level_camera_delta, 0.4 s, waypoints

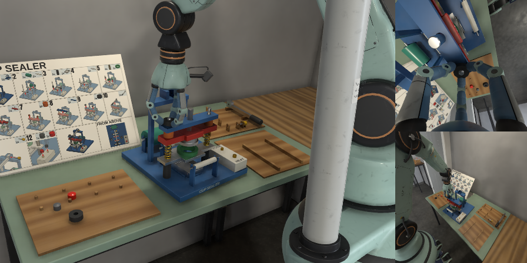R -43 379 866, 0 100 0, -34 0 -94, 25, tips 0 -21 146, 18 10 146, -17 11 146. Base. Camera 571, 3 43 90, 100 -7 0

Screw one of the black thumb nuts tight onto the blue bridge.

R500500500500531500486t500514494i482493490m516488491 B500500500
